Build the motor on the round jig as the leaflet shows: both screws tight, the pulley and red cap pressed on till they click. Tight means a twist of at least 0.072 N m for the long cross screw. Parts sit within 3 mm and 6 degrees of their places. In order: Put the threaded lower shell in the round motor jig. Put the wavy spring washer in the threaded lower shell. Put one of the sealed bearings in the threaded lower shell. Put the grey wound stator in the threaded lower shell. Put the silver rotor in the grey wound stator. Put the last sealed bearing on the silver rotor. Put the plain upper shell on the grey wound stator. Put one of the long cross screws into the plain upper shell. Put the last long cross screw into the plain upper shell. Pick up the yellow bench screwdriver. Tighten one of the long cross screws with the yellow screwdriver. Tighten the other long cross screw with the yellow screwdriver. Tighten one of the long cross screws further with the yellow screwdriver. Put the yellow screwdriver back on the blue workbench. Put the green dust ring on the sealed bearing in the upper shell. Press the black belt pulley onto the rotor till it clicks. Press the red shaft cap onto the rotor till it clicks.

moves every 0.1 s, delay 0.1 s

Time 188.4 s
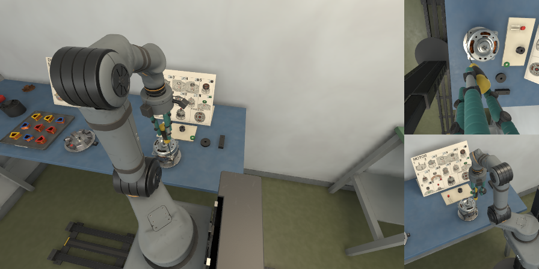C550 R460639365500600500446500584037e451544310

hold
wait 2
R500499501
R499499502
hold
hold
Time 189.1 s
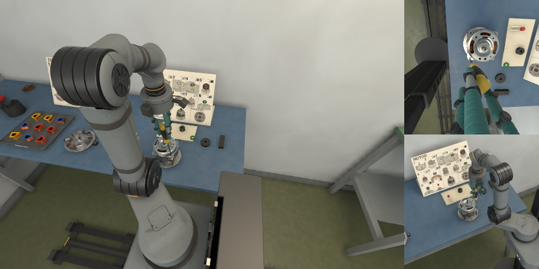C550 R460638365500600500446500584037e452544311

hold
R500504499
R500509500500503500500
R499507500500524500500
R497504498500546500500
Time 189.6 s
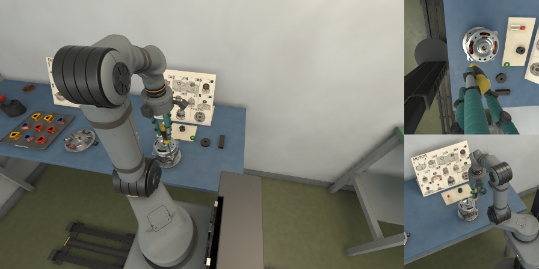C550 R459640365500600500452500588037e451544312

R496503498500556500500
R495503499500558500500
R496503500500558501500
R496503501500558501500
R496503502500559502500
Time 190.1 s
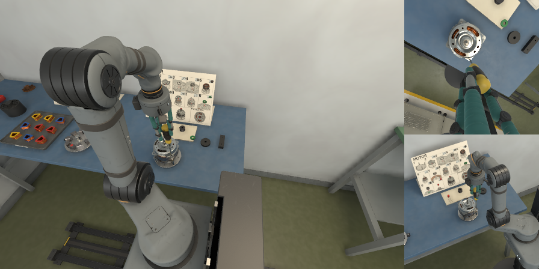C550 R458640365501600501553499585037e448544311

R496503503500558502500
R496503503500558502500
R496503504500558502500
R498503505501558502500
R500503505501558502500
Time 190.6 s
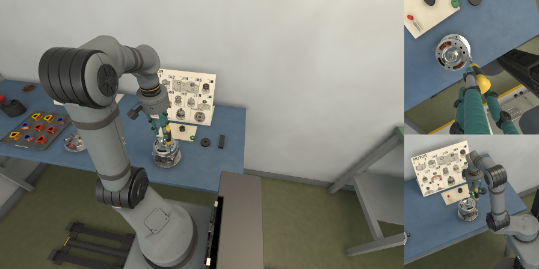C550 R456640367502600500599498490037e445545313

R501503505501558502500
R502503504502557502500
R503503503502558501500
R503503503502558501500
R504504502502559501500
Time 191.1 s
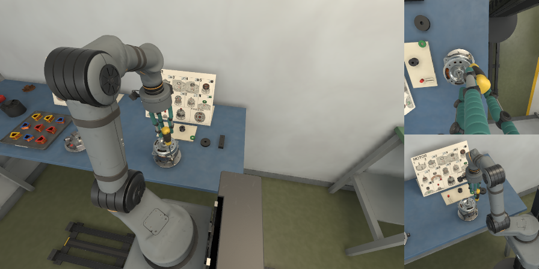C550 R458640369501600499536499407037e445547316

R505504502502558501500
R505504500502558500500
R504504499501558500500
R504504498501558499500
R503504497501554499500
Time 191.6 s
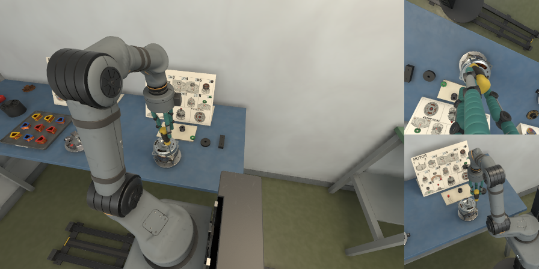C550 R461640368499600499433499426037e445547316

R502504498501534499500
R501504500501512499500
R501504501500502499500
hold
hold
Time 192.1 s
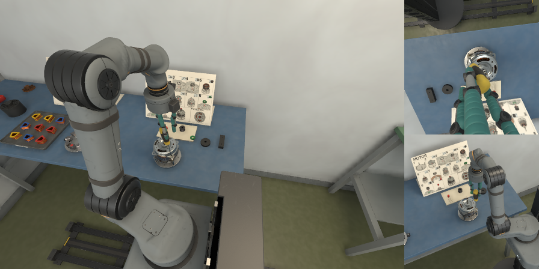C550 R461640368499600500409499459037e445547315

R501503501
R501498501
R501494501500496499500
R500493502500475499500
R497497503500454500500
R496500503500445500500
